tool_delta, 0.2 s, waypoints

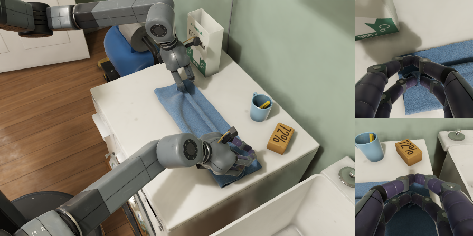R 190 805 520, 70 62 35, 45 1 -90, 0, tips 22 -4 177, 22 8 177, -22 3 175, -22 -16 176. L 26 813 839, 29 95 8, 29 -1 -96, 0, tips 22 4 177, 22 -8 178, -22 -1 174, -22 19 175. Camera 861, 0 77 63, 100 0 0

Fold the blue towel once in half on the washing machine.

R502502503500500500500t500530482i500457472m500465476r500540477 L502498503500500500500t500470482i500544471m500532477r500463481
